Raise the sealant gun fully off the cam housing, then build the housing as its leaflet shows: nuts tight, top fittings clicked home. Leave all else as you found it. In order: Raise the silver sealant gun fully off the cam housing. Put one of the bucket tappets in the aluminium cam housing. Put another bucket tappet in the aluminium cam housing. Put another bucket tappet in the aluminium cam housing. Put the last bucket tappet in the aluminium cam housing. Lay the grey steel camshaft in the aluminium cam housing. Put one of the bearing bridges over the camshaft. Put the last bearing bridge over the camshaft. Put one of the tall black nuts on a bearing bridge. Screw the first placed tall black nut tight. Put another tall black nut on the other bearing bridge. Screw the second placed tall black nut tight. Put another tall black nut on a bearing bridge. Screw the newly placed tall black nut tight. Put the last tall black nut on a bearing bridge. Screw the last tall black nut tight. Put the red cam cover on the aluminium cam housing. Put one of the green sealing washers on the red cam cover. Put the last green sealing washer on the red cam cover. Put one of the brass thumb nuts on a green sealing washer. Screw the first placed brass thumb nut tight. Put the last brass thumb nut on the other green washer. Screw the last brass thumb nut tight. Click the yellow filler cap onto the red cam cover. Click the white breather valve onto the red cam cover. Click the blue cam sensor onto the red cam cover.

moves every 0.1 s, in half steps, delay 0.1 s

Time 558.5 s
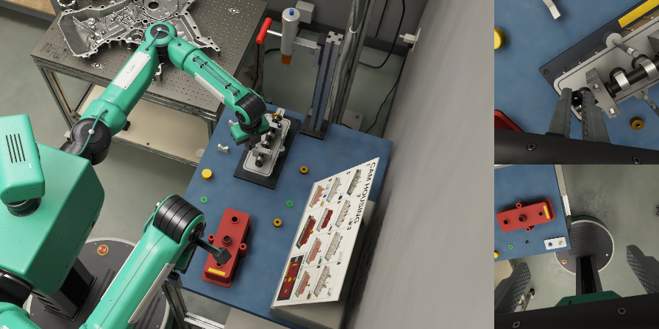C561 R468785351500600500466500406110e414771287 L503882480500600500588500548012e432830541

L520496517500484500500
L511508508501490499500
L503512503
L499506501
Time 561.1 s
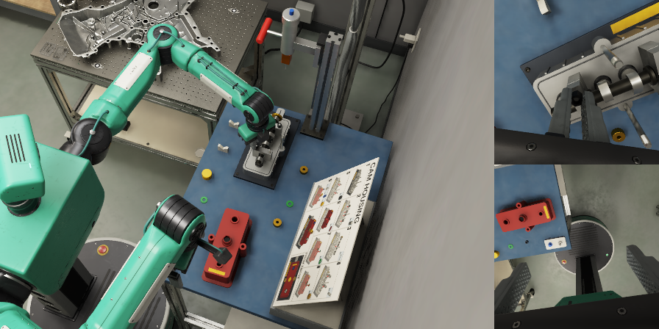C561 R468785351500600500466500406110e414771287 L507888483500600500582500557012e434831541

hold
L497498497499544499500
L497498497499590499500
L497498497500612500500
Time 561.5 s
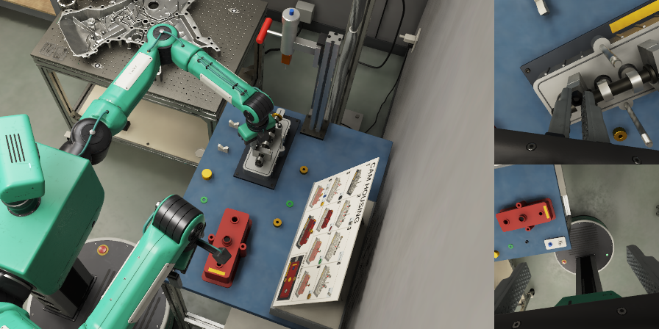C561 R468785351500600500466500406110e414771287 L507888483500600500588500548012e433831541

L497498497500612500500
L497498497500612500500
L497498497500612500500
L497498497500612500500
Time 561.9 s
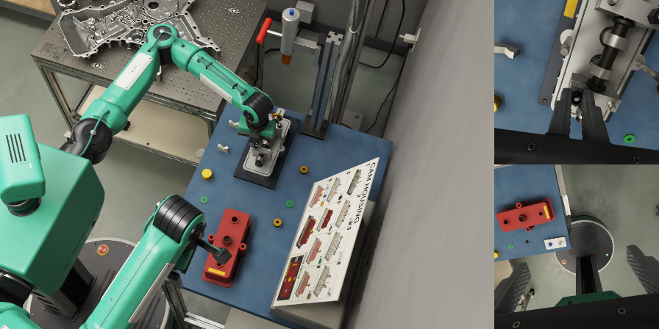C561 R468785351500600500466500406110e414771287 L507888483500600500595500470012e433832541

L496498499500612500500
L496498499500612500500
L494498497501612501500
L493498499501610501500
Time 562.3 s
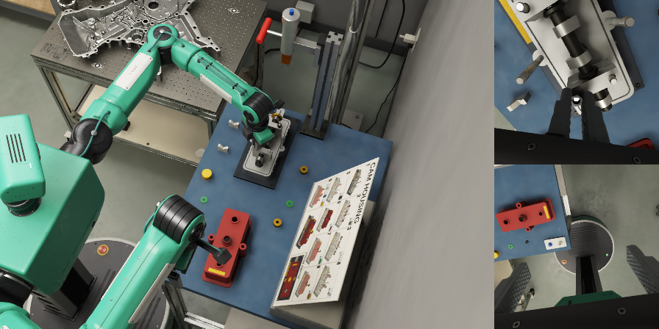C561 R468785351500600500466500406110e414771287 L507888483500600500544500410012e433832541

L493498499500610500500
L493498499500612500500
L494498500501612501500
L494498500501610501500
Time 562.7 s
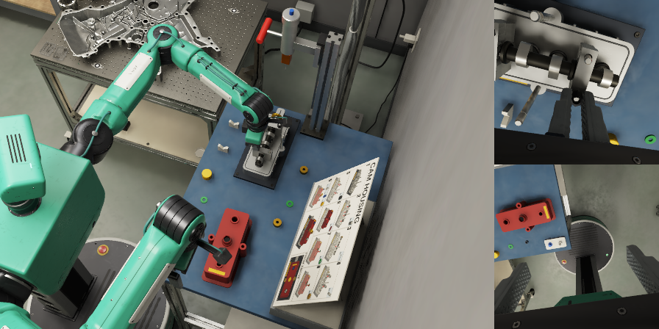C561 R468785351500600500466500406110e414770287 L507888483501600500465500406012e433832541

L494498500501610501500
L496498501501612501500
L496498501501612501500
L496498501501612499500
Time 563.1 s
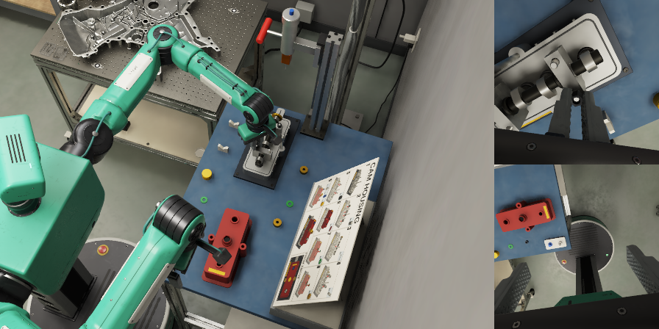C561 R468785351500600500466500406110e414770287 L507888483500600500408500460012e433832541

L496498501501612499500e503496500
L497498503500612500500
L497498503500610500500
L497498503501610499500
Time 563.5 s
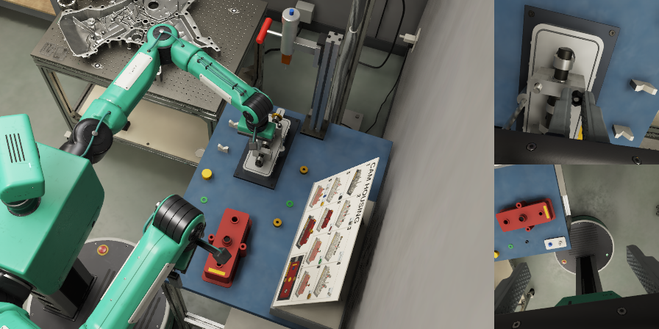C561 R468785351500600500466500406110e414770287 L507888483500600499408500540012e433831541

L497498503501610499500
L499498501501612499500
L499498501501612499500
L499498501501612499500
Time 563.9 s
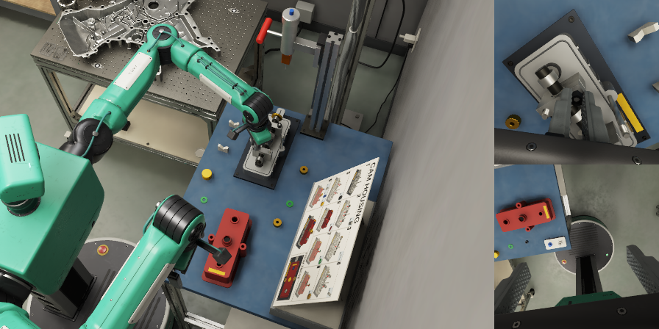C561 R468785351500600500466500406110e414770287 L507888483500600499465500594012e433832541

L499498501501604499500
L499498501501568499500
L499498501500520500515
L499498501500460500509
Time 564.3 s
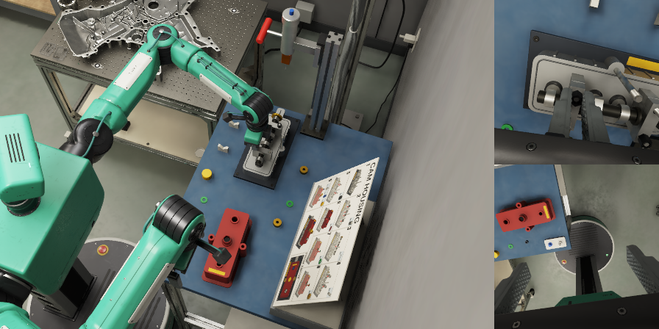C561 R468785351500600500466500406110e414770287 L507888483500600500532500595012e433832541

L500498500501414499500
L499498499501392499500
L497498497500388500500
L496496499500388500500
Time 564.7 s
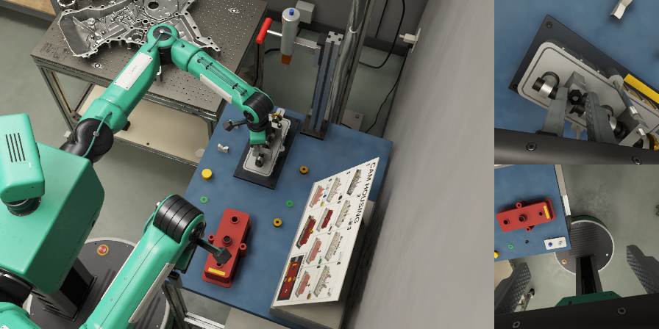C561 R468785351500600500466500406110e414770287 L507888483500600500484500599021e433832541

L496496499500388500500
L496498499500388500500
Re501502504 L499498499500390500500e506496497
L499498499500390500500
